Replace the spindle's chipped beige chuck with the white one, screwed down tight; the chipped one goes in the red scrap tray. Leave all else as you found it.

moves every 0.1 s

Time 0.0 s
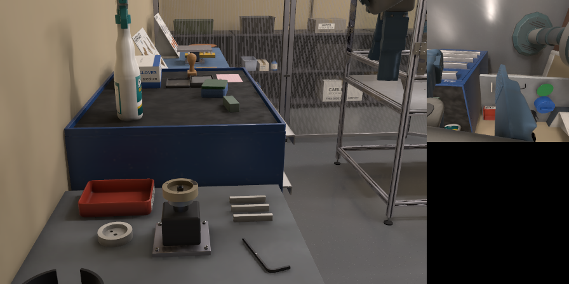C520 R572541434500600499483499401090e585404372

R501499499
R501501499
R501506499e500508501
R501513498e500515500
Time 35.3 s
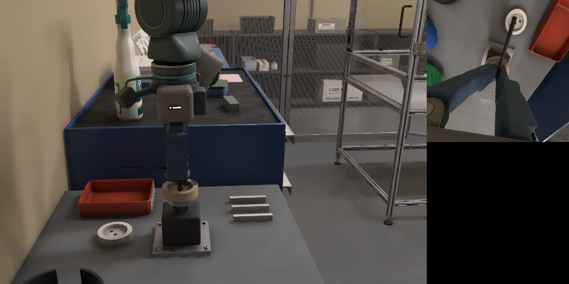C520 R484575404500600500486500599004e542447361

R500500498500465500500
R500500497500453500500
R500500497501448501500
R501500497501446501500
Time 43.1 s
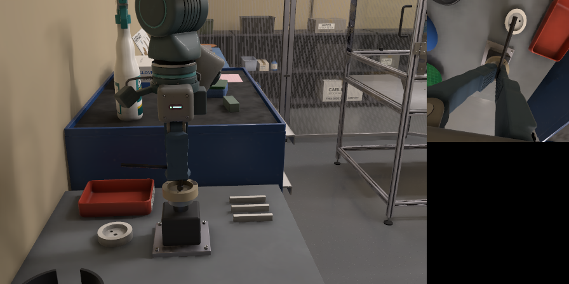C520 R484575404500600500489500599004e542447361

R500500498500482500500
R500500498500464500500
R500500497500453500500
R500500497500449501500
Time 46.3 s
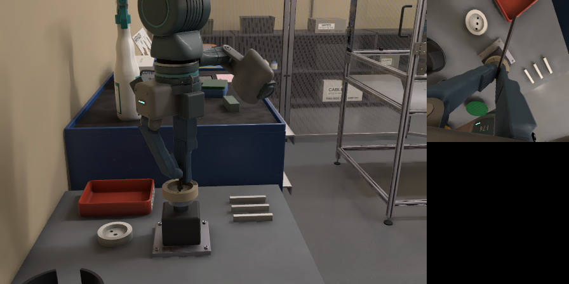C520 R485574404500600500576500565004e543446361

hold
hold
R501496499501509501500
R501492498501520501500
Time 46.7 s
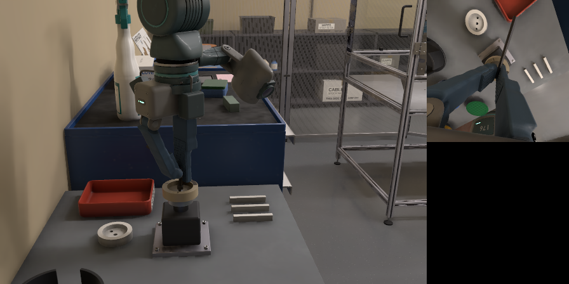C520 R485574404500600500578500562004e543446361

R502490498500534501500
R502493498499545500500
R503496498499550500500
R502497498499552500500
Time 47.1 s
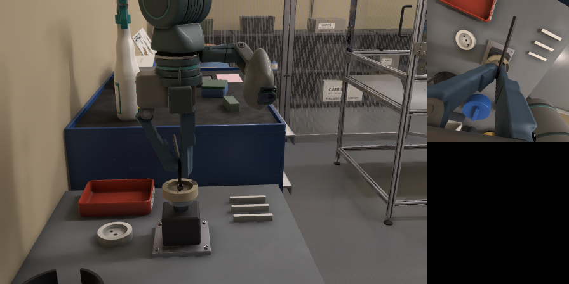C520 R485572404500600500600500506004e544445360

R502498497500553501500
R502498497500554501500
R501498497499554501500
R501497497499553500500
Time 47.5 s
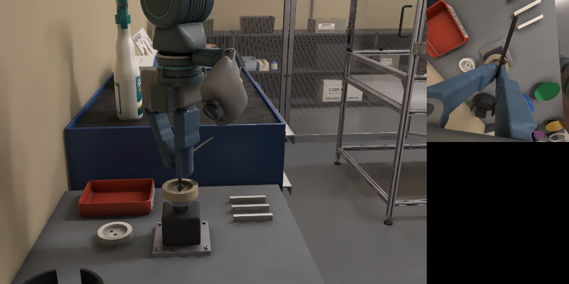C520 R486572403500600500574500433004e545444359

R500497497499553500500
R500497497500554501500
R500498498500554501500
R500498498500553501500
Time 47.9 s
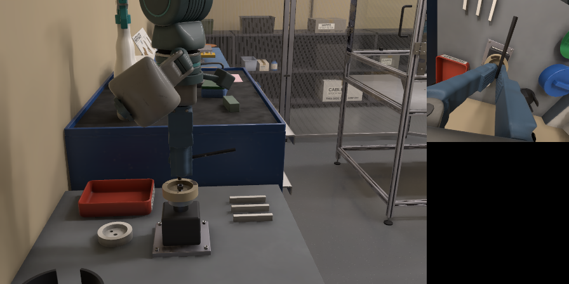C520 R485571402500600500504500400004e545444359

R499498498500553501500
R499498498500554500500
R499498498500554500500
R499499499500554501500
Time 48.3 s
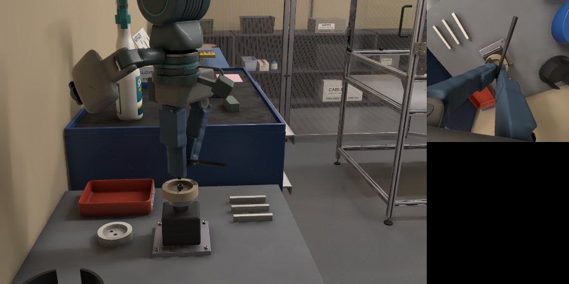C520 R485571402500600500432500427004e544444359

R499499499501554501500
R499499500500554500500
R499499500500554500500
R500499500500554501500
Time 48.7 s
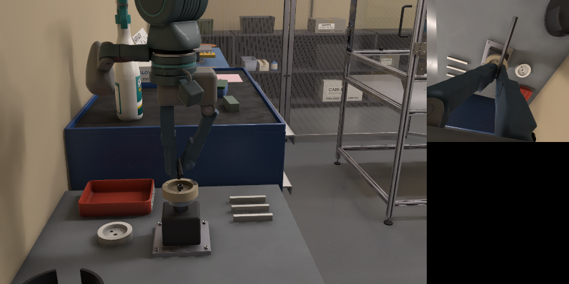C520 R484571402500600500400500499004e544445359

R500499500501554501500
R501499501500554500500
R501500501500554500500
R501500501500553500500
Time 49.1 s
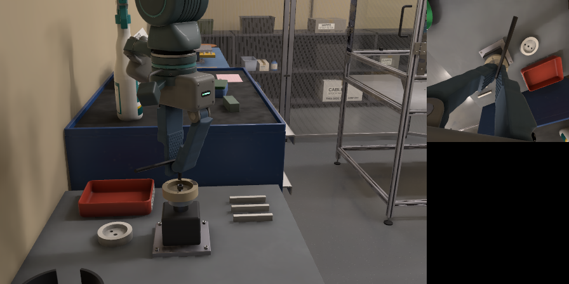C520 R484571403499600500430499571004e544445359

R501500500500551500500
R501500500500545500500
R501502499500529500500
R501503499500513500500
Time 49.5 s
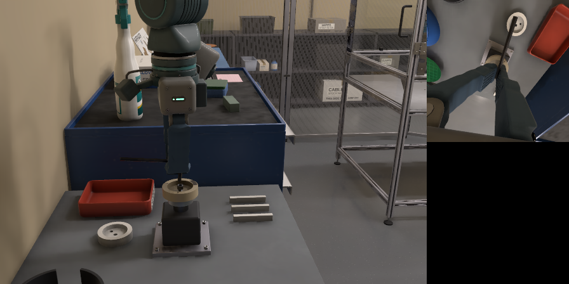C520 R484572404500600500484499599004e543445360

R501502499
R501500499500501500500
hold
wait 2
R501499499
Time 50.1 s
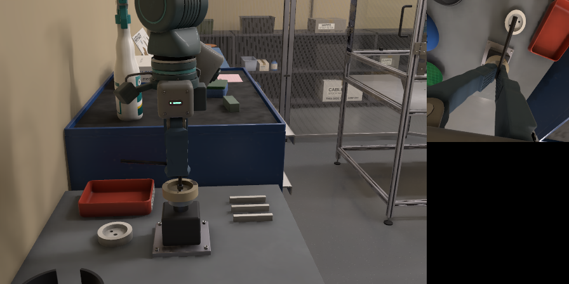C520 R484573404500600500488500599004e543446360

R501500499
R501502499
R501502499
R501502499
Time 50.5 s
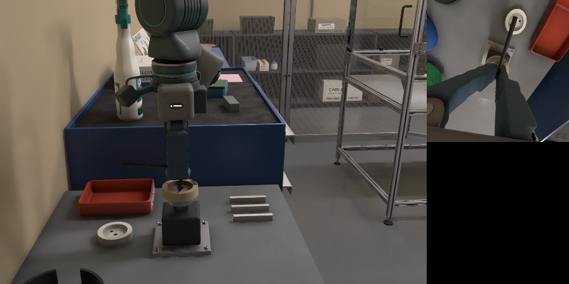C520 R484574404500600500488500599004e543446361

R501501499
hold
hold
R500500498500483500500
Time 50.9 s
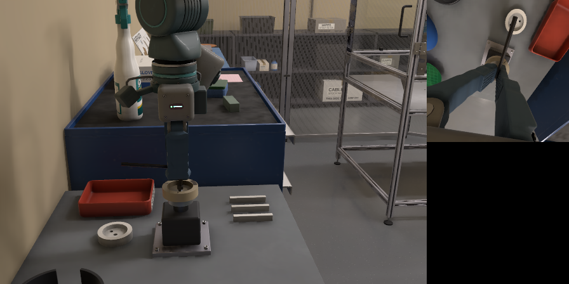C520 R484574404500600500486500599004e542446361

R500500498500465500500
R500500497500454500500
R500500497500449500500
R500500497500446500500
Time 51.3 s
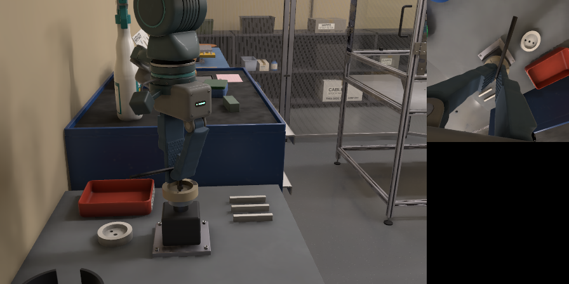C520 R484574403501600500426500567004e542447360

R501500497500446501500
R501500497500446501500
R501500497500446500500
R502500498500446500500
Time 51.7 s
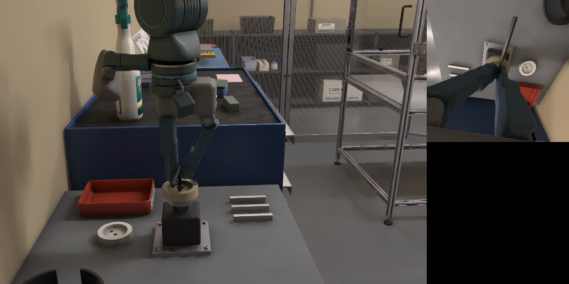C520 R484574402501600500400501494004e542446360

R502500498500446500500
R502500498500446500500
R502500498500446500500
R502500499500447500500
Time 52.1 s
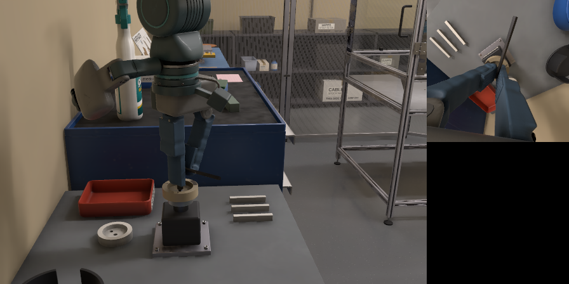C520 R485574402500600501434500425004e543446360

R502500499500448500500
R502500499500455500500
R501500499500466499500
R501500499500481499500
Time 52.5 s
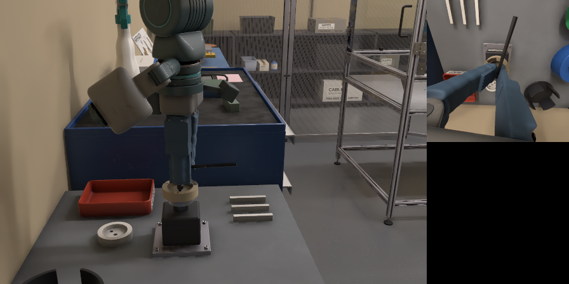C520 R485574402500600501486501401004e543445360

hold
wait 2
R500500498500500500514
hold
hold
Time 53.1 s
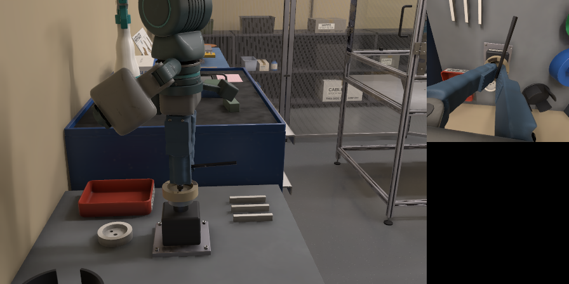C520 R485574402500600501488501401004e543446360

hold
hold
hold
hold
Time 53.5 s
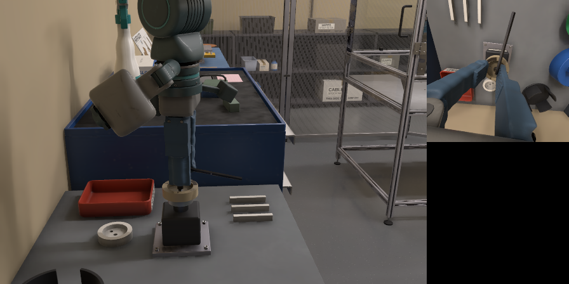C520 R485575402500600501488501401020e543446360

hold
R500498497500500501500
R500498495500500503500
R498498495500499507500
R496498497501498512500
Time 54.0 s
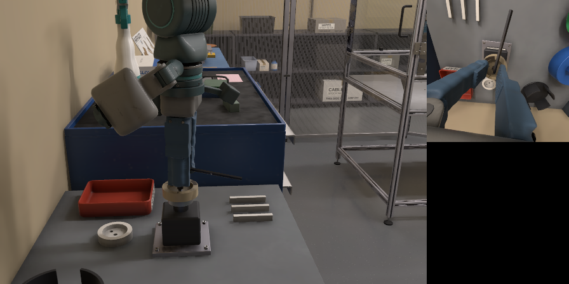C520 R485575401495600500489500401020e545444359

R495498499502498516500
R496497500502499517500
R496498500501499516500
R496498500501499515500
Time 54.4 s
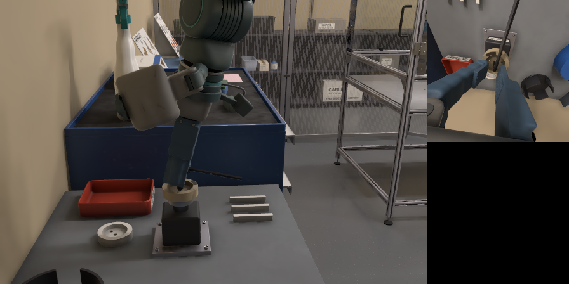C520 R482574401472596502491500400020e550441359

R498500500502499511500
R500502500
R500502500500500502500
R500501500
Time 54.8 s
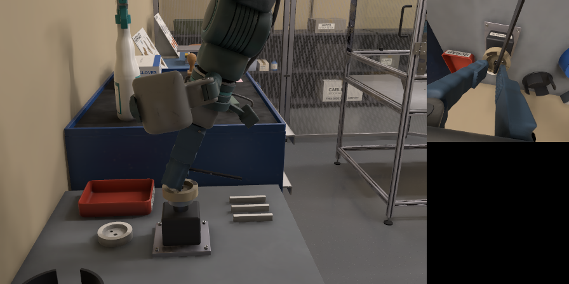C520 R481575402463593503492500400020e551441360

R501500500
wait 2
R501498499
hold
R501499499500500500480
R501499499
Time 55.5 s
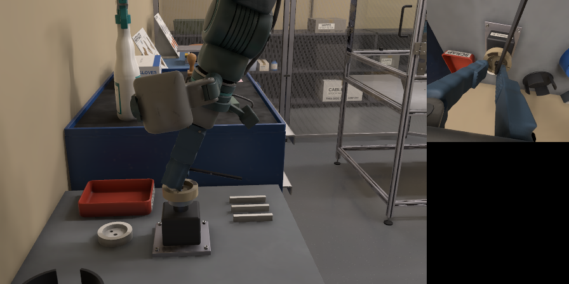C520 R481575402463593503492500400020e551441360

hold
hold
hold
hold
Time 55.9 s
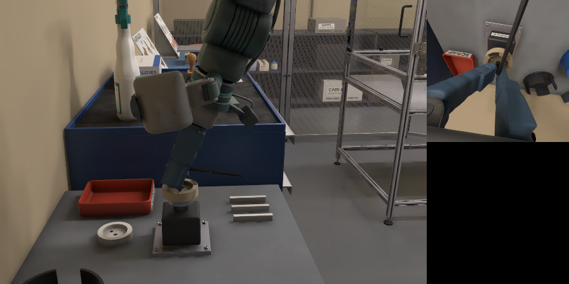C520 R481575403463593503492500400005e551441360

hold
hold
R501499496500489500500
R502499495500477500500
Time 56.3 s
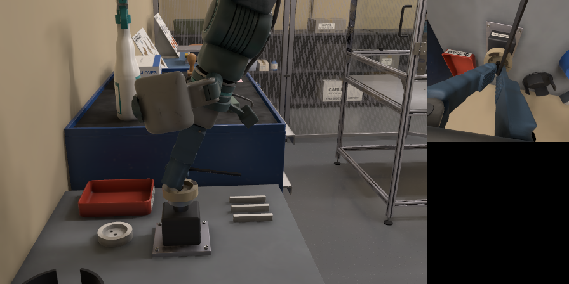C520 R481575402462593501498500400004e551441361

R503499494500470500500
R503499494500468500500
R504499494500466499500
R504499495500466499500
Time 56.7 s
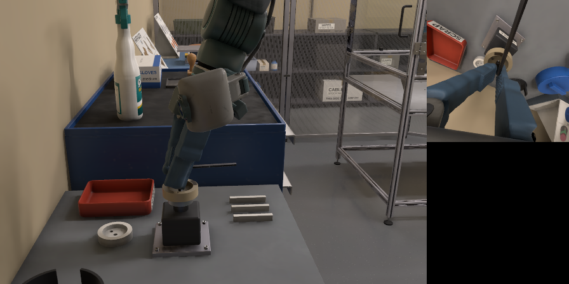C520 R482575401466593484543500410004e551444366

R505499495500466500500
R505499496501466500500
R505499496501466500500
R505499497500466500500
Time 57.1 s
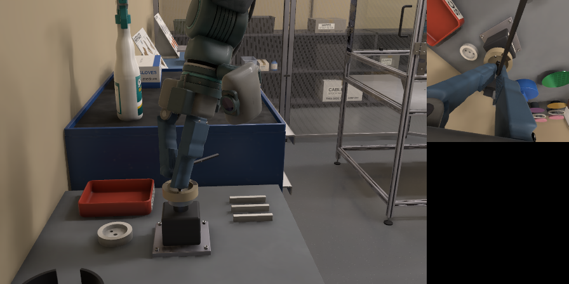C520 R484575400478593470581500442004e547449370

R505499497500466500500
R505499498500466500500
R505499499501467500500
R505499500501467500500
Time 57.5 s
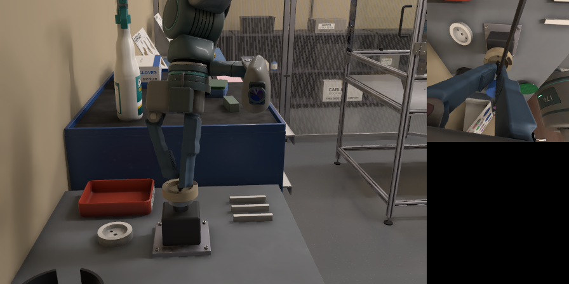C520 R485575400495593463599500489004e542454373

R505499500501466500500
R505499501500466499500
R504499501501469499500
R503498501501473500500
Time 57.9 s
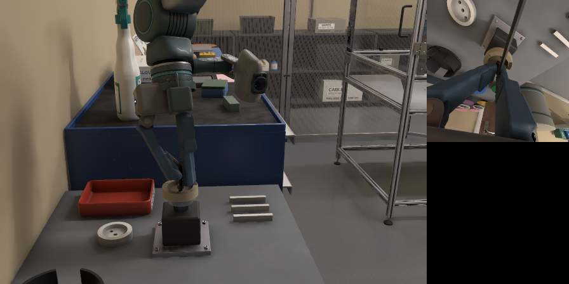C520 R487575401514593465593500537004e537458372

R503497501501479501500
R502495501500485500500
R502491500500491500500
R501486499
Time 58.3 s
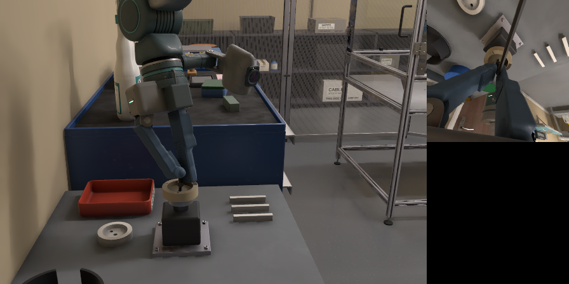C520 R488574401522593469581500558004e535459371

R501483499
R501484499
R500490499
hold
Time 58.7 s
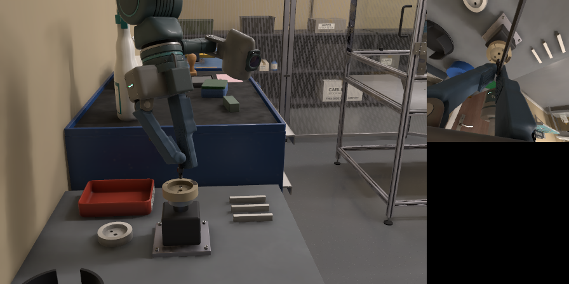C520 R488568401522593470581500559004e537456370

hold
hold
hold
R485500499502509500500
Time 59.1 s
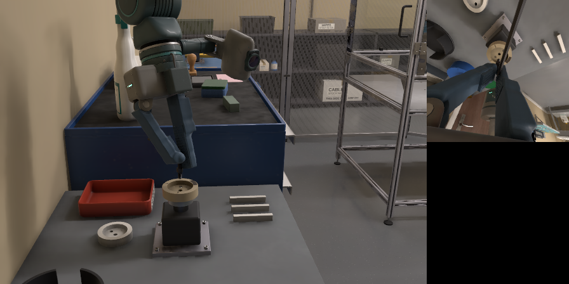C520 R487568401521593469582500557004e536456370

R468504499503519499500
R457514499502524498500
R454524499501526498500
R457533499500526497500
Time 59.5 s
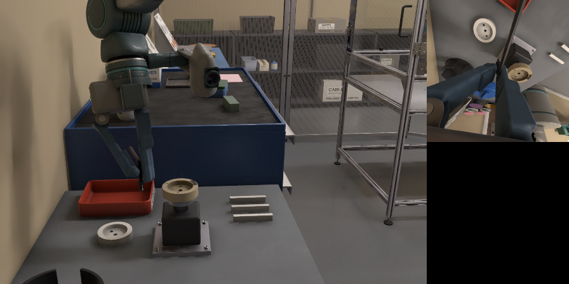C520 R469576402514593466597494525004e528467373

R463536499500523497500
R473531498500516499500
R483520498500511500500
R493509499
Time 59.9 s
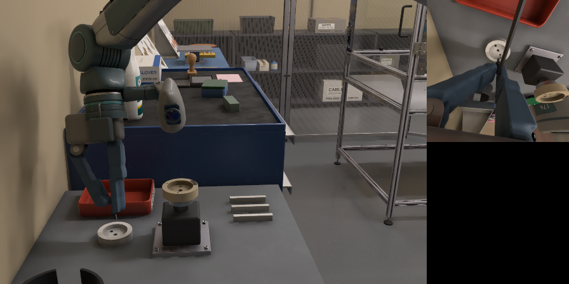C520 R458588401510592463600491504004e521481376

R498502499
hold
hold
R501506500
R501513501500500499500
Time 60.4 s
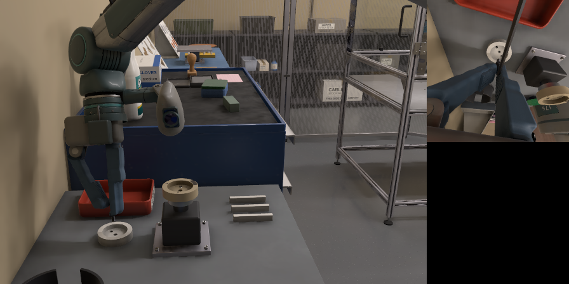C520 R458589401509593463600492504004e520482376

R501514501
R500508500
R501502499
hold
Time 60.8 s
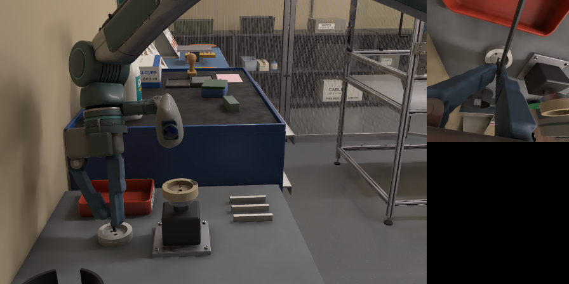C520 R458594402510592463600491504004e519486377

hold
hold
R500500499
R500501499
R500502498
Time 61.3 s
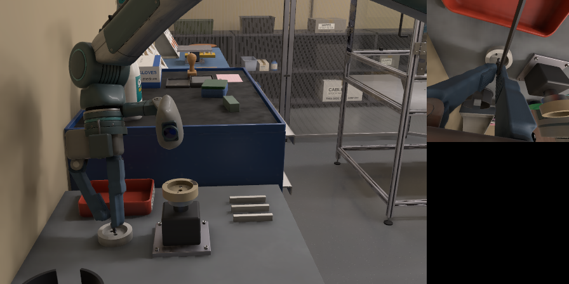C520 R458594402510592463600491504004e519486377

R501502498
R501502499
R501502499
R501501499
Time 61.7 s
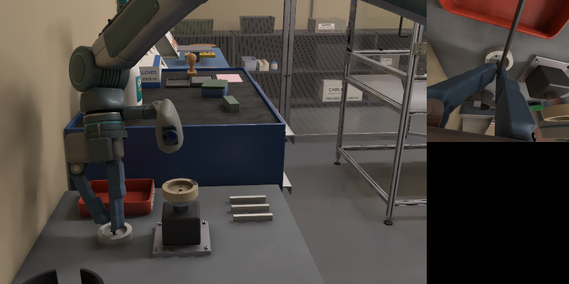C520 R458596402510592463600491504004e518487378

hold
hold
hold
R501498499500500500514
R501498499500500500506
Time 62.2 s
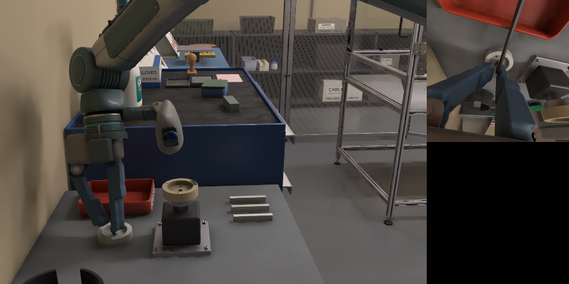C520 R458596402510592463600491504017e518487378

hold
hold
hold
hold
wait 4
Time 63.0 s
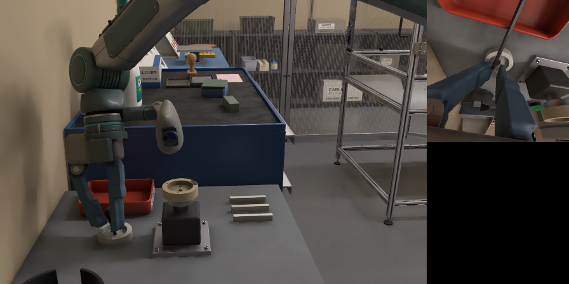C520 R458596402510592463600491504012e518487378

R501497500499500502500
R501495501498500505500
R501493502498500506500
R500493502498500505500
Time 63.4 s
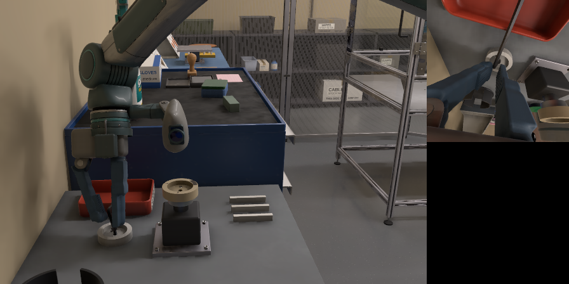C520 R458594403504592460600497504012e520485379

R500495501499500504500
R501497500
hold
hold
